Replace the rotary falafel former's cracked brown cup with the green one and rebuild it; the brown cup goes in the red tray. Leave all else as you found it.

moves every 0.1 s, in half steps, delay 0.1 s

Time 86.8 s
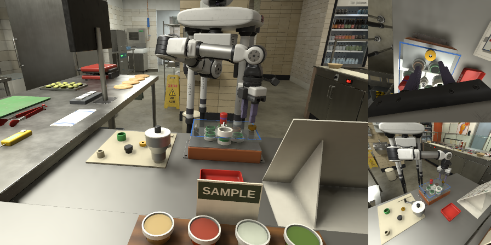C521 R565573448500600500529500404043e487510491

R510514499
hold
hold
R498500500
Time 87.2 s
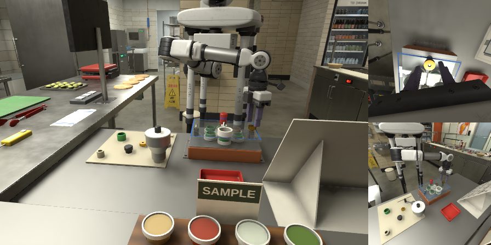C521 R567575447500600500527500404043e488511490

hold
hold
hold
R502512500
R502524500
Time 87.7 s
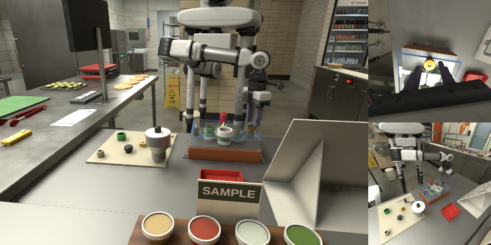C521 R567575447500600500527500404043e487511490

R500526502
R500520502
R500510500
hold
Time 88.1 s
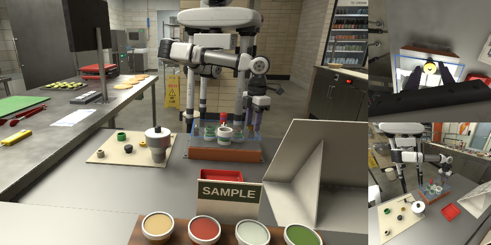C521 R567580448500600500527500404043e487513490

hold
R500500500500500500475
hold
hold
hold
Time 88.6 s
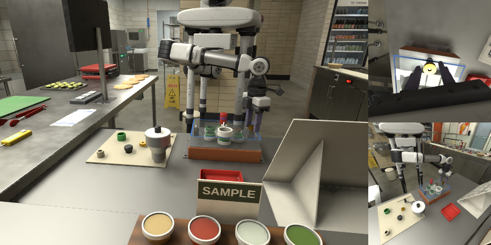C521 R567580448500600500527500404031e487513490

hold
hold
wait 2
R500500500500452500500
R500500500500402500500
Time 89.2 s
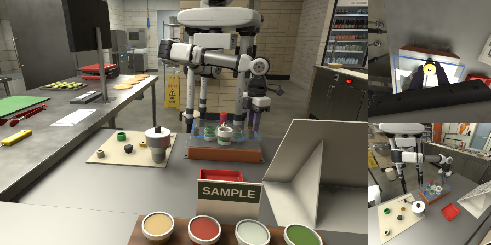C521 R567580447500600500539500408029e487514490

R500500500500380500500
R500500500500378500500
R498500500500378500500
R498500498500378500500e497530494
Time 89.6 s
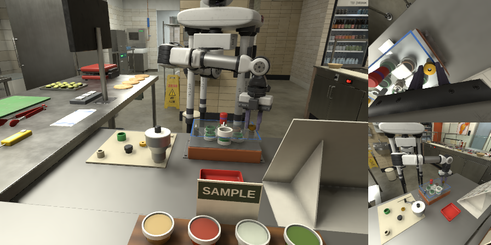C521 R567580447500600500596500473029e486519489

R500500498500378500500
R500500498500378500500
R500500498500378500500
R500500498500378500500
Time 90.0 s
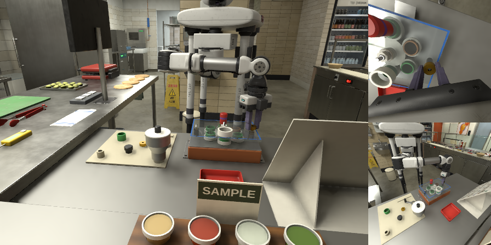C521 R567580447500600500582500558029e486524488

R500502498500378500500
R500502498500378498500
R500502498500378498500
R500502500500378500500
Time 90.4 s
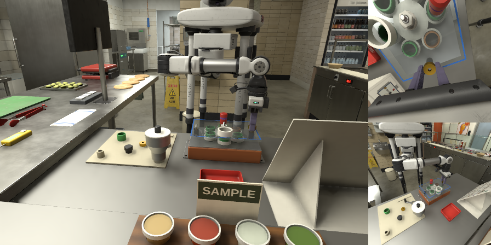C521 R567580447500600500506500600029e486527487

R500502500500378500500e504520496
R500502500500378500500
R500502500500378500500
R500500500500378500500
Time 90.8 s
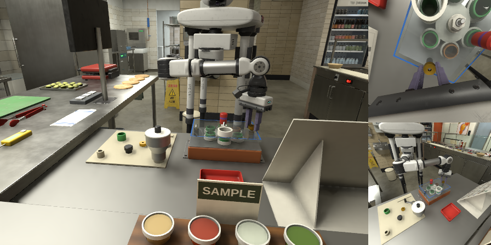C521 R567580447500600500426500567029e486530487

R500500500500378500500
R502500502500376500500
R502500502500376500500
R502500502500386500514
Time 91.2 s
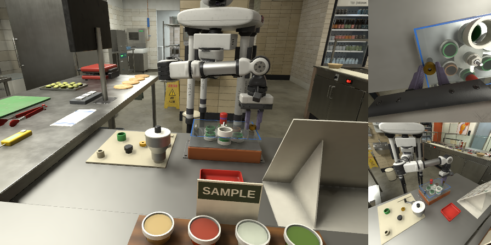C521 R567580447500600500401500483029e486532487

R500500502500428500511
hold
R500500502500496500500
hold
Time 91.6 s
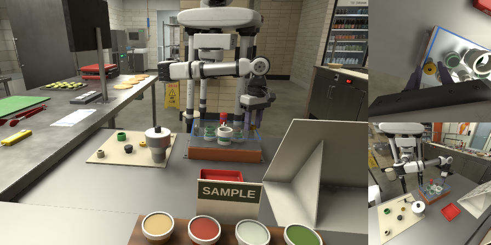C521 R567580448500600500412500453040e486533487

hold
R500500500500508500500
R500500500500550500500e504504498
R500500500500594500500
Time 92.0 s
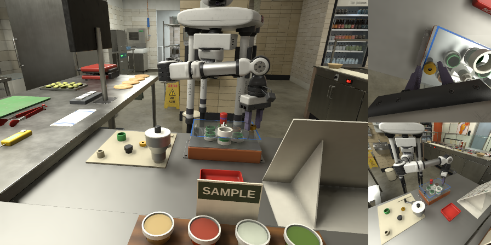C521 R567580448500600500406500466040e486533486

R500500500500618500500
R500500500500622500500
R500500500500622500500
R500500500500622500500
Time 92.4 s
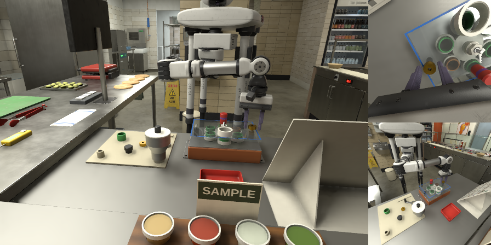C521 R567580447500600500414500551040e486531487

R500500500500622500500
R500500500500622500500e498490502
R500500500500622500500
R500502500500622500500
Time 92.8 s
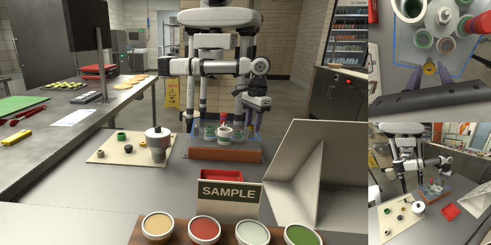C521 R567580447500600500486500599040e486528487

R500500500500622500500
R500500500500622500500
R500500500498622500500e500488502
R500500500500622500500
